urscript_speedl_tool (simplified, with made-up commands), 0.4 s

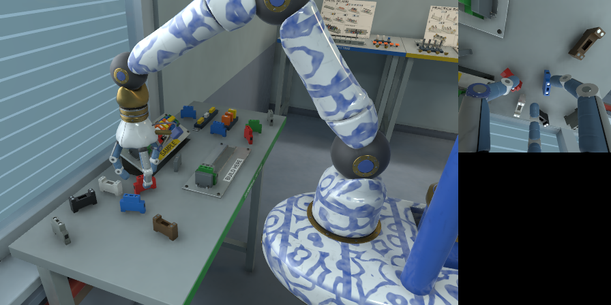R -191 461 691, 1 100 1, -52 1 -86, 58, tips 0 -37 146, 32 18 147, -32 18 147. Base. Camera 551, 2 49 87, 100 -4 0

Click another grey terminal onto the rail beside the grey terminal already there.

speedl(in_tool([-0.089, 0.231, 0.001, 0.01, 0.00, 0.26]), a=5)
rq_move(152)
set_thumb([0.000, 0.000, 0.000])
set_index([0.000, 0.000, 0.000])
set_middle([0.004, 0.000, -0.001])
set_base([0.000, 0.000, 0.000])
